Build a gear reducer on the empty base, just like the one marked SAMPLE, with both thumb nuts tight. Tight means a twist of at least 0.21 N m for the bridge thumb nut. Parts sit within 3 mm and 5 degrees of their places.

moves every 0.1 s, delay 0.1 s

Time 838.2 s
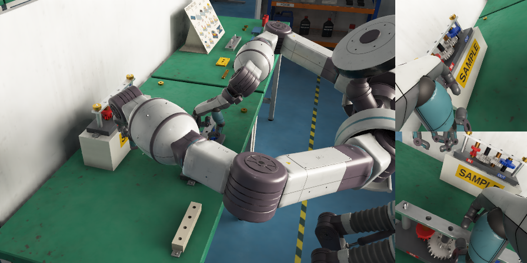C533 R505694543491598483404496527011t525535634i526578636m509556579e585639651 L445681512497600506540506409016t524467633i526416635m509446593e529631400

hold
hold
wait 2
R501498500498500501500
R501497500496500501500
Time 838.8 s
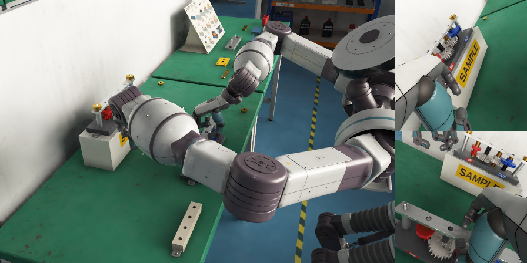C533 R505695542491598482404496527011t525535634i526578636m509556579e584639651 L445681512497600506540506409016t524467633i526416635m509446593e529631400

hold
R500500501
R500501500
hold
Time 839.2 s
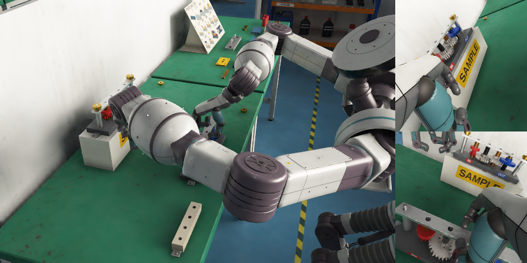C533 R506694543490597479404496527011t525535634i526578636m509556579e586640652 L445681512497600506540506409016t524467633i526416635m509446593e529631400

hold
hold
R501499501498500501500
R501498502497500501500
R501499502497501501500
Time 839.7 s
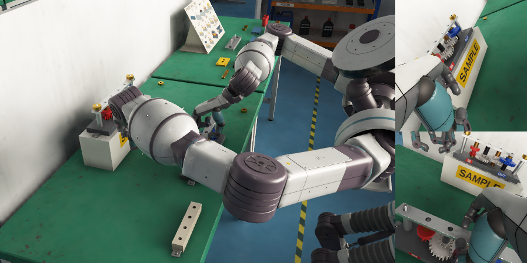C533 R506694543489597477404496527011t525535633i526578636m509556579e587642653 L444681512497600506540506409016t524467633i526416635m509446593e529631400

R500500500
R500501500
R500501500
hold
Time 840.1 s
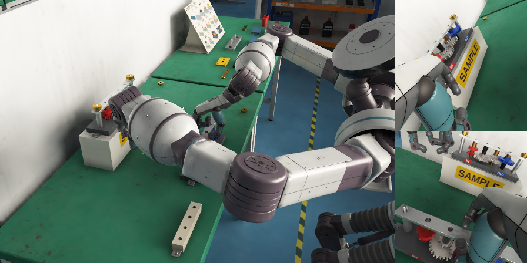C533 R506695543489596476404496528011t525535633i526578636m509556579e587642654 L444681512497600506540506409016t524467633i526416635m509446593e529631400

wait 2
R500501500
R500503500499500501500
R500504500
R500503500499500500500
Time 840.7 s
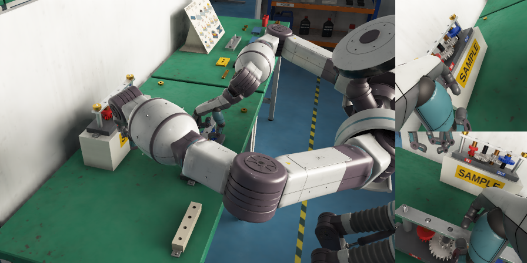C533 R506695543488596476404495528011t525535633i526578636m509556579e587643654 L445681512497600506540506409016t524467633i526416635m509446593e529631400

R500501500
R500501500
hold
hold
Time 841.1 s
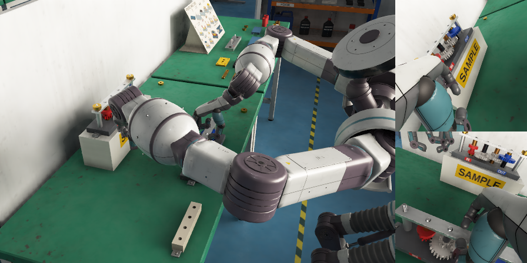C533 R506696543488596475404496528011t525535633i526578636m509556579e587644654 L445681512497600506540506409016t524467633i526416635m509446593e529631400

hold
R500501500t500509496i502491496
Rt499500500i500499500
Rt500499500i500501500
R500500500
R500499500t500498500i500502500
R500498500t500498500
R500493500t500495500i499506500m500500501
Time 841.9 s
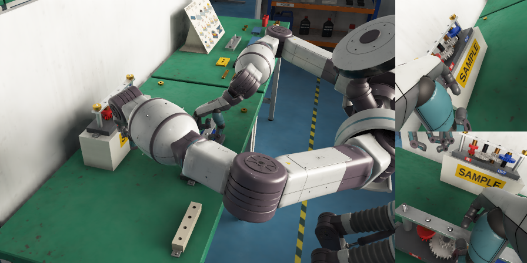C533 R506696543488596475404496528013t524534633i526579636m509556579e587644654 L445681512497600506540506409016t524467633i526416635m509446593e529631400

R501487501t500492501i499509499m500499506e503489501
R505477508501500500500t500491501i499511499m500498509
R510471518t498491505i498510502m500498509
R517474532502499500500t499495503m500500507e532487521
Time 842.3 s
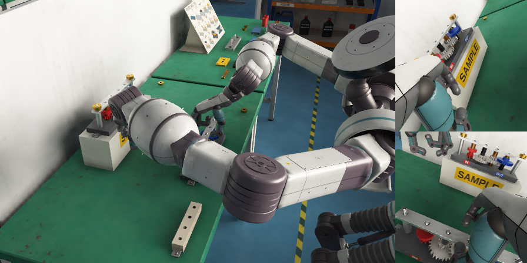C533 R506692544488596475404495528024t524526634i525588635m509554584e589641655 L444681512498600506540506409016t524467633i526416635m509446593e529631400

R523484543503499499500t499499501m500501505e541492527
R526493549504499499500i500501500e547498530
R527499549504498499500m500500502e550502529
R527503548505498498500e550504527
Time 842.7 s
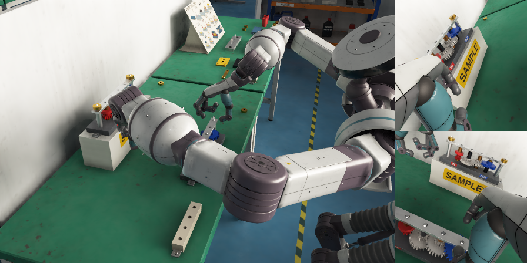C533 R515684559488597479404494527032t523522637i524594638m509554592e604637665 L445681512497600506540506408016t524467633i526416635m509446593e529631400

R526504548505498498500e551505524
R526505548505499498500e551508522
R527507549505499498500e553511520
R527507549505498499500e555511517
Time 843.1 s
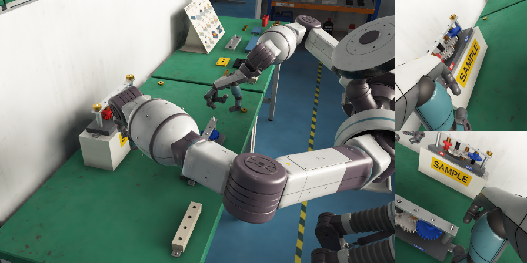C533 R527686581491599486403494524031t523523636i524594638m509554593e630641677 L444681512498600506540506409016t524467633i526416635m509446593e529631400

R527509548505498499500e555512514
R525507548505498499500e555511511
R526510547505499498500e554513509
R526512547505499498500e554513506
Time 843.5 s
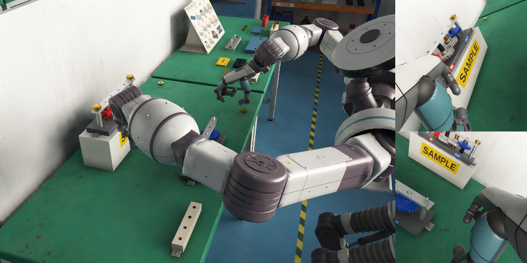C533 R536689599492599492402494521031t523523636i524594638m509554593e647645682 L445681512497600506540506409016t524467633i526416635m509446593e529631400

R525516546505499499500e554515504
R524521545504499499500e552516501
R522526541504499499500e548516499
R518530532503499499500
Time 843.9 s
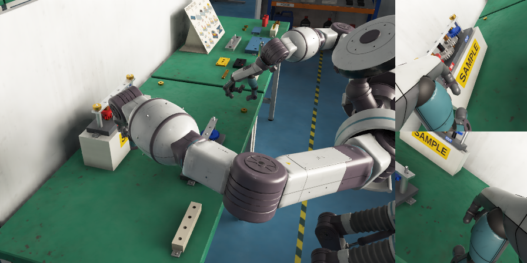C533 R547695618493600498402494519031t523523636i524594638m509554593e669651683 L445681512497600506540506409016t524467633i526416635m509446593e529631400

R513532522502499499500
R507527513
R503522506
R501515502
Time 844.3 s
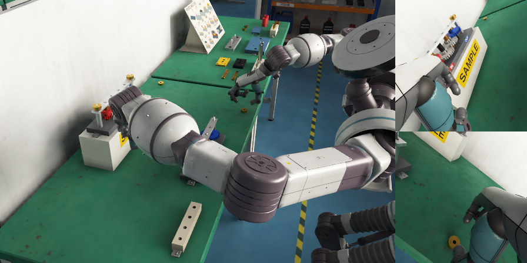C533 R552707628494600501402494518031t523523636i524594638m509554593e681656682 L445681512497600506540506409016t524467633i526416635m509446593e529631400

R500510500
R500505500
hold
hold
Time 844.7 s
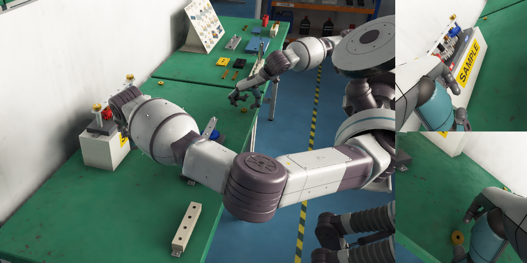C533 R553712629495600501402495518031t523523636i524594638m509554593e682657682 L445681512497600506540506409016t524467633i526416635m509446593e529631400

hold
R500504500t501503497i501496498
R500510500t501504497i501495498
R500514500
R500513500t500503499i500497499
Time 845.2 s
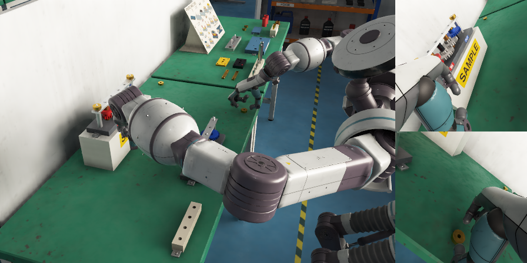C533 R553713629495600501402495518027t524525634i525591636m509554593e682657682 L445681512497600506540506409016t524467633i526416635m509446593e529631400

R500510500i500495500
R500506500t500502500i501495500
Rt501504500i501495500
Ri501495500
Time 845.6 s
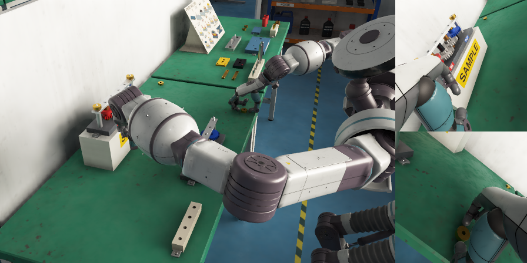C533 R553718629495600501402495518022t524528633i525586636m509554593e682658682 L445681512497600506540506409016t524467633i526416635m509446593e529631400

Rt500504500i500495500
Rt500503500i501495500
Rt500503500i501495500
Rt500499500i500499500
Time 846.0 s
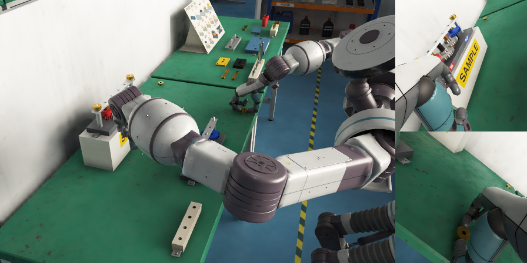C533 R553718629495600501402494518014t524532633i526580636m509554593e682658682 L445681512497600506540506409016t524467633i526416635m509446593e529631400

Rt500502499i500496498m500500499
Rt501506497i501493496m500499496
R500498500t501509497i502491496
R500495500m500500496
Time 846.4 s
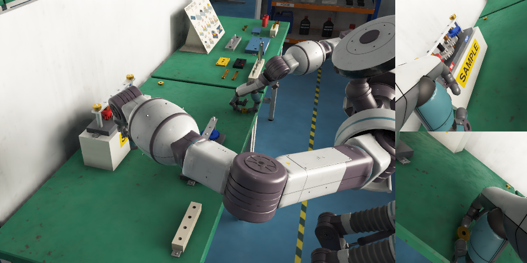C533 R553718629495600501402495518013t525533633i526578635m509554591e682658682 L445681512497600506540506409016t524467633i526416635m509446593e529631400

R500492500t500509497i502490496m500500496
R500491500m500500496
R500490500m500500496
R500489500m500500496
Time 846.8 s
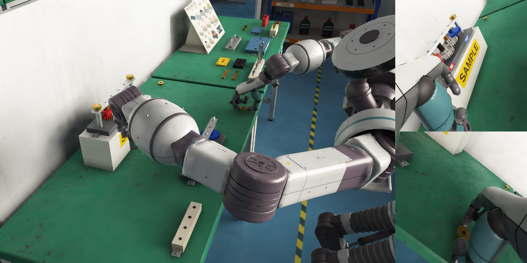C533 R553715629495600501402494518011t525535633i527578635m509554586e682658682 L445681512497600506540506409016t524467633i526416635m509446593e529631400

R500490500
R500492500i501489496m500500496
R500495500
hold
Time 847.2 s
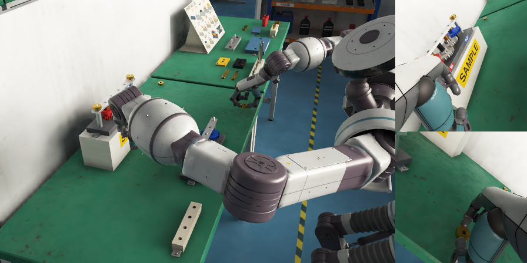C533 R553711629494600501402494518011t525535633i527579635m509554582e682657682 L445681512497600506540506409016t524467633i526416635m509446593e529631400

Rm500502499
hold
hold
R499488499
R498476496e494491501
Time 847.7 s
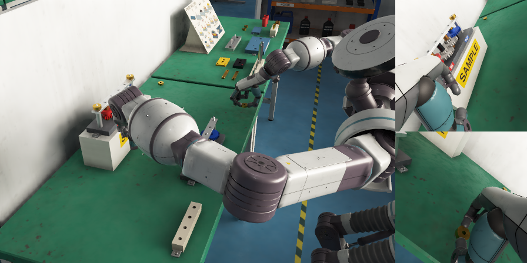C533 R553711629495600501402495518012t525535633i526579636m509556579e682657682 L445681512497600506540506409016t524467633i526416635m509446593e529631400

R493466486
R488464475
R481468463501499500500
R477473456e443480500
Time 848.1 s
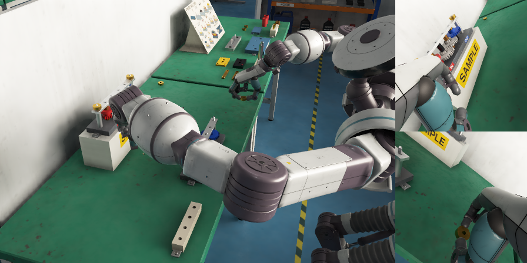C533 R548696620494600501402494518012t525535633i526578636m509556579e671652683 L445681512497600506540506409016t524467633i526416635m509446593e529631400

R474481450e435478497
R474485448e434478494
R474490446500499500500e430481488
R473492446e431483485
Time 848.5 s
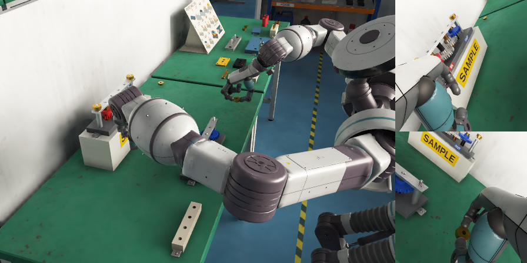C533 R539690602494600501402494517012t525535633i526578636m509556579e651645682 L445681512498600506540506409016t524467633i526416635m509446593e529631400

R473494446e432484481
R473495447e434485477
R473494447500499500500e436483472
R473494446e438484469
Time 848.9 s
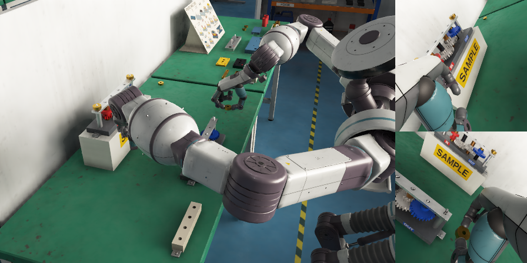C533 R528687580494600501402494517012t525535633i526578636m509556579e624638675 L444681512497600506540506408016t524467633i526416635m509446593e529631400

R473495446500499501500e441486466
R473495446e443490463
R473495447500499501500e447489460
R473495446e450491459
